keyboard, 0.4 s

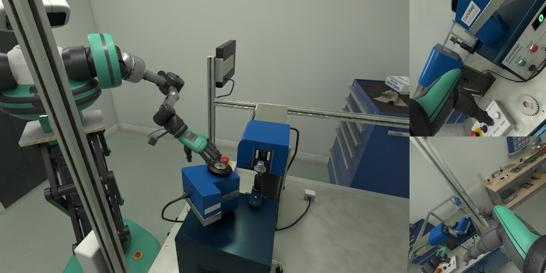R -406 119 387, 75 47 48, 51 7 -86, 96, tips 15 -12 123, 21 106 124, 4 106 125, -13 107 122, -28 104 102. L -20 504 676, 24 96 16, -82 11 56, 96, tips 15 12 123, 21 -106 124, 4 -106 125, -13 -107 122, -28 -104 102. Camera 1491, -1 50 87, 100 2 0

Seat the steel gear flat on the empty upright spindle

L> a13 f88 s8 j2
